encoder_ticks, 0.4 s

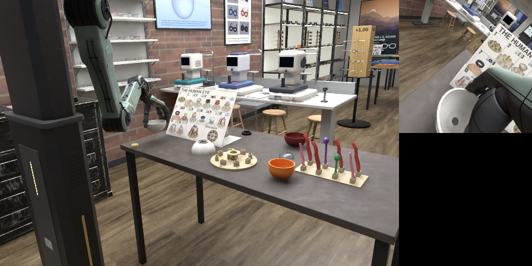R joints -33 12 102 -19 -82 30, 579 264 914, 0 0 -100, 100 0 0, 115, tips 20 -16 146, 27 121 150, 5 117 150, -16 116 145. Torso joints 716. Base. Camera -508 -893 1314, 75 59 -29, 61 -79 -4
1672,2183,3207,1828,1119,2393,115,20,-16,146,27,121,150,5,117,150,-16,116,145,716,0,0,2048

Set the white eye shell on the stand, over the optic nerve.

1802,2123,3328,1907,1091,2267,101,20,2,150,27,114,152,5,111,150,-16,116,145,716,0,0,2048
